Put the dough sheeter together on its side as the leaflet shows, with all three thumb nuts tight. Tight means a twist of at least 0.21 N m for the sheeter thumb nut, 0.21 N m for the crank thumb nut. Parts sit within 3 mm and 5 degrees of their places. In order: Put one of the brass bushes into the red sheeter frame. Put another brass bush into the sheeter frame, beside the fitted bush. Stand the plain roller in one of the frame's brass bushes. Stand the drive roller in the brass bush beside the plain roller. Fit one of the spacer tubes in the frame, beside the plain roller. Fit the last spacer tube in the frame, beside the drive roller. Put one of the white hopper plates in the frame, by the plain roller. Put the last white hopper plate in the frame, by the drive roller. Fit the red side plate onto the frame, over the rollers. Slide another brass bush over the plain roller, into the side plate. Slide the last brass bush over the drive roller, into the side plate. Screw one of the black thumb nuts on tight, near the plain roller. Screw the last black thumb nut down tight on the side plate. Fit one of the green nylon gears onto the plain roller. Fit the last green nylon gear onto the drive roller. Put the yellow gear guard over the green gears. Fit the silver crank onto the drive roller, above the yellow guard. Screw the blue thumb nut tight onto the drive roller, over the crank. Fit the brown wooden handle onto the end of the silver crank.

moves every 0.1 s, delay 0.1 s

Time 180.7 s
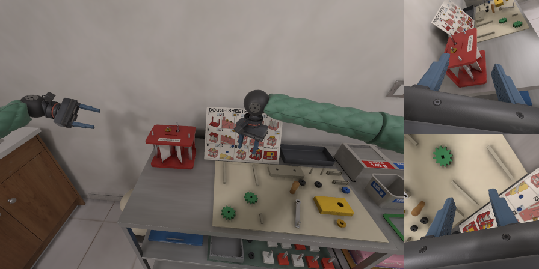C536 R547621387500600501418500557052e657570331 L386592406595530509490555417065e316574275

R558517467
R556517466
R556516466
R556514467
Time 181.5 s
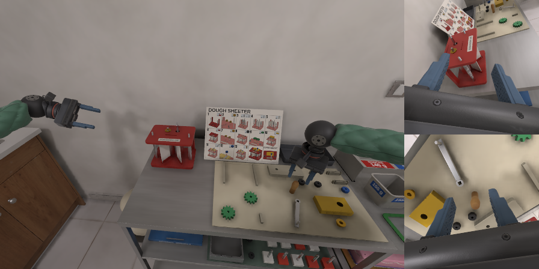C536 R594636361500600500418500557052e685557280 L386592407595531509490555417065e316574277

R555520469e509481451
R553522469e505484456
R552527470e503485461
R549532472
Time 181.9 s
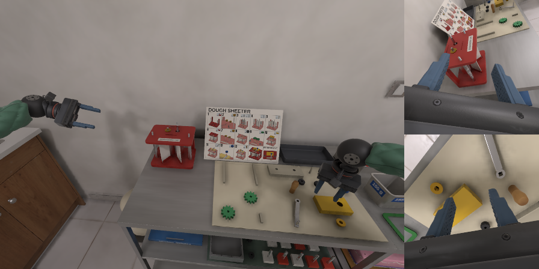C536 R617645349500600500418500557052e690547257 L385592407595531509490555417065e316574277

R541535477
R533538481
R520532488
R510523492
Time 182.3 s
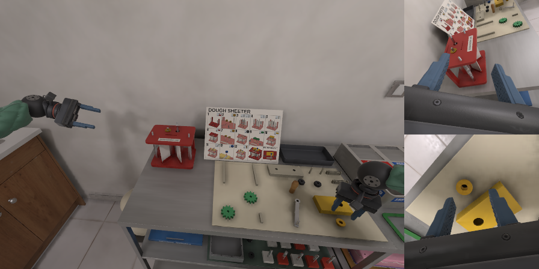C536 R633660340500600500418500557052e690542247 L385592408595531509490555417065e316574278

R504512496
R502506496
R500502497
R500501497
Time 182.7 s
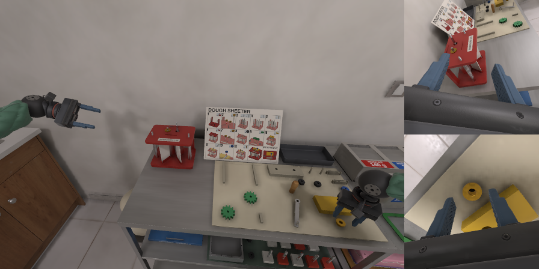C536 R635666339500600500418500557052e690541247 L385592407595531509490555417065e316574277

hold
hold
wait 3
R498498499
hold
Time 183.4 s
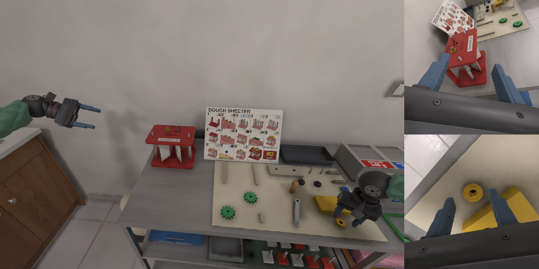C536 R635667339500600500418500557052e690541248 L385592408595531509490555417065e316574277

hold
hold
R498501499
R497506500
R498510500
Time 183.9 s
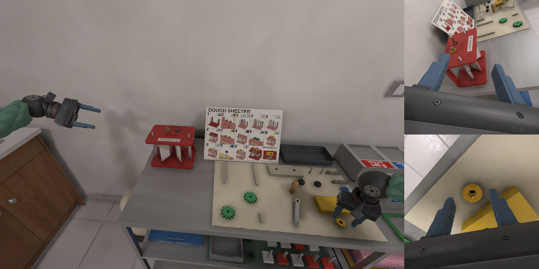C536 R635667339500600500418500557052e690542248 L385592408595531509490555417065e316574277

R499511499
R499508499
hold
R499499499500500500460
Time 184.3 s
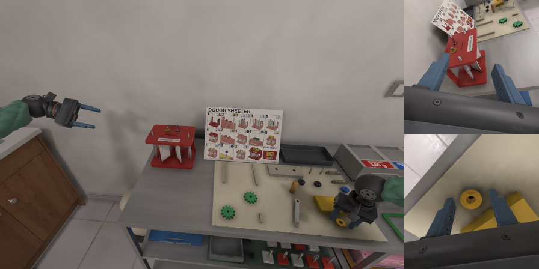C536 R634671339500600500418500557052e690543251 L385592408595531509490555417065e316574277

R499498498500500500460
R499498499500500500460
R499498499500500500470
hold
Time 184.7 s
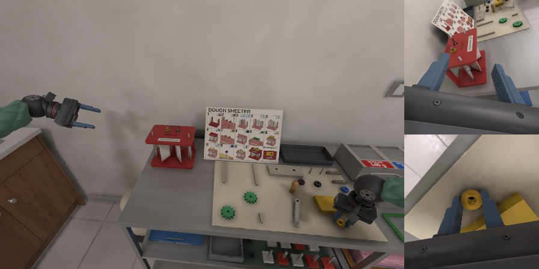C536 R634672339500600500418500557029e690543251 L385592407595531509490555417065e316574277

R500498499
hold
hold
hold
R498486499
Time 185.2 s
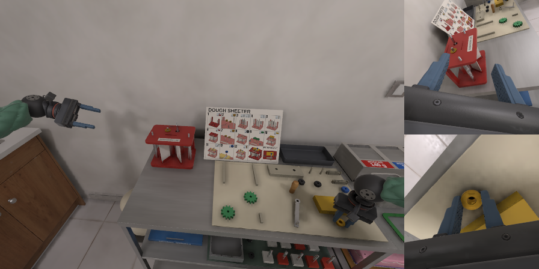C536 R634672339500600500418500557029e690543251 L385592407595531509490555417065e316574277

R495473500
R486460506
R475453513500501500500
R465453521
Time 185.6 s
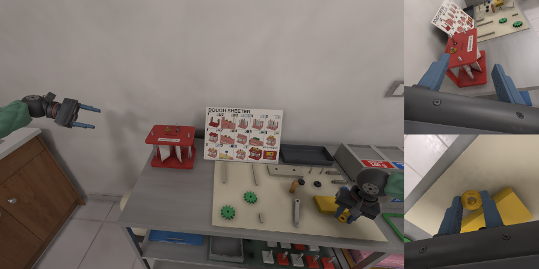C536 R632663340500600500418500557029e690541248 L385592407595531509490555417065e316574277

R458457526500501500500
R452464529500501500500
R448470528500502500500
R446473529
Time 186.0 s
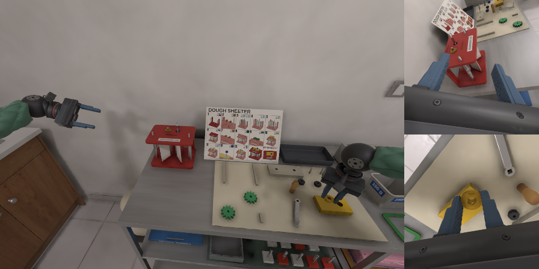C536 R615645350500600500419500559029e690546257 L385592408595531509490555417065e316574278

R444473530500502500500
R444476530
R443477532501502500500
R445479532e475525568
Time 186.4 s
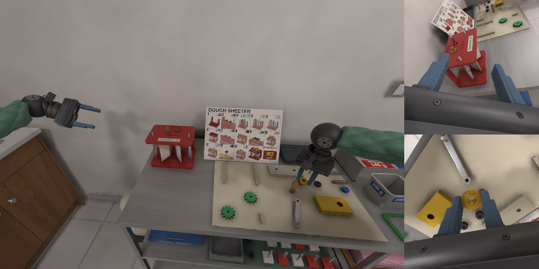C536 R593635363500600500421500561029e685557279 L385592407595531509490555417065e316574277

R444479532e471520569
R445478532500501500500
R445478531500502500500
R445477532
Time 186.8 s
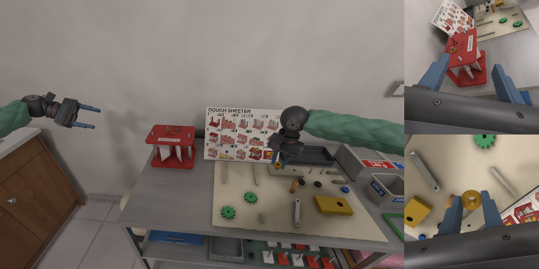C536 R571626376500600500422500562029e675565305 L386592407595531509490555417065e316574276

R444477532501502501500
R445477531
R447477530500502500500
R447478531
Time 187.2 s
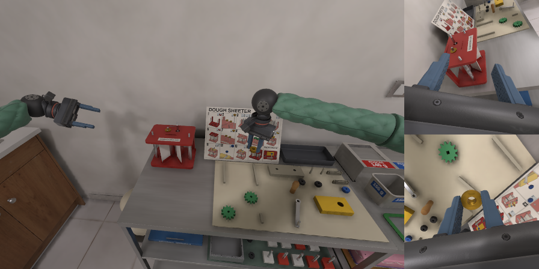C536 R548617390500600500424500564029e659570328 L386592407595531509490555417065e316574276

R445478532501502500500e444500552
R445479532e443497548
R446480532501502500500 L501498498
R447481531
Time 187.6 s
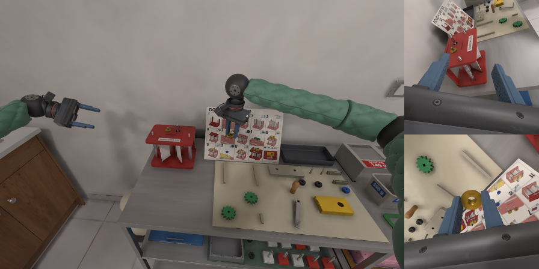C536 R525609403500600500425500566029e638570348 L386592406595530509490555417065e316574275

R448480531
R447480531501501501500
R444482531501502501500e436492531
R444487532501502500500
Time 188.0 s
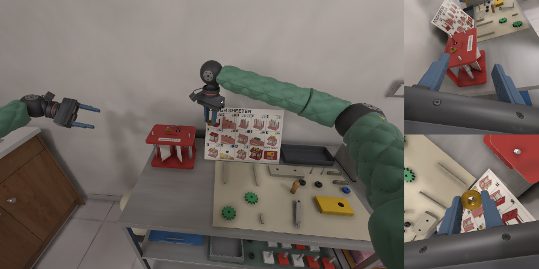C536 R502601416500600500426500568029e615568363 L386592406595530509490555417065e317574275

R445491533501502500500
R448501531
R451508528501502501500
R463515522
